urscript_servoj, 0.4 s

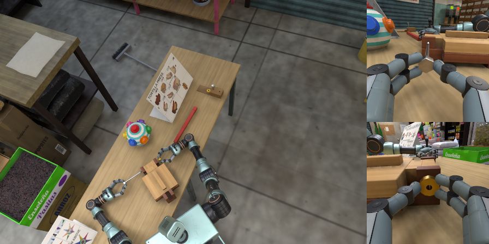R joints 37 14 46 100 -100 -6, 591 -141 55, 0 100 0, 100 0 0, 18, tips 0 -18 145, 12 19 146, -12 17 146. L joints 36 16 48 104 -99 -6, 589 156 59, 3 -100 3, -100 -3 -1, 14, tips 0 15 144, 12 -16 146, -12 -15 146. Torso joints 598. Base. Camera -145 -68 1845, 43 -17 -88, -55 -83 -11
servoj([0.6540, 0.2461, 0.7950, 1.7517, -1.7435, -0.1133]) # right
rq_move(218) # right
set_thumb([0.000, -0.018, 0.145]) # right
set_index([0.012, 0.019, 0.146]) # right
set_middle([-0.012, 0.017, 0.146]) # right
servoj([0.6203, 0.2776, 0.8321, 1.8102, -1.7263, -0.1039]) # left
rq_move(227) # left
set_thumb([0.000, 0.015, 0.144]) # left
set_index([0.012, -0.016, 0.146]) # left
set_middle([-0.012, -0.015, 0.146]) # left
set_torso([0.598])
set_base([0.000, 0.000, 0.0000])

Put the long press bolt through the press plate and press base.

rq_move(247) # right
set_thumb([0.000, 0.006, 0.134]) # right
set_index([0.012, -0.004, 0.136]) # right
set_middle([-0.012, 0.000, 0.140]) # right
servoj([0.6063, 0.2649, 0.8565, 1.8111, -1.7136, -0.1042]) # left
rq_move(255) # left
set_thumb([0.000, -0.008, 0.133]) # left
set_index([0.012, 0.005, 0.137]) # left
set_middle([-0.012, 0.004, 0.138]) # left
set_base([0.000, 0.000, 0.0003])
